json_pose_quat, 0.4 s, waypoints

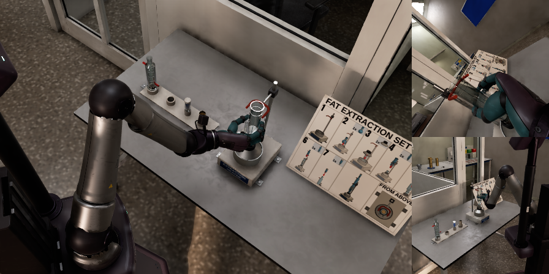R 599 229 245, 82 57 -12, 57 -82 -4, 35, tips 14 21 124, 24 70 125, 6 72 125, -10 43 56, -22 42 50. Camera 186 -461 1313, 20 53 -83, 95 -30 3
{"arm": {"position": [0.599, 0.229, 0.245], "rotation": [0.210, -0.717, -0.210, -0.630], "gripper": 0.035, "thumb": [0.014, 0.021, 0.124], "index": [0.024, 0.070, 0.125], "middle": [0.006, 0.072, 0.125], "ring": [-0.010, 0.043, 0.056], "little": [-0.022, 0.042, 0.050]}}

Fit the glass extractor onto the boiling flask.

{"arm": {"position": [0.598, 0.229, 0.243], "gripper": 0.064, "thumb": [0.014, 0.006, 0.124], "index": [0.024, 0.086, 0.125], "middle": [0.006, 0.088, 0.125], "ring": [-0.010, 0.041, 0.060], "little": [-0.022, 0.040, 0.054]}}
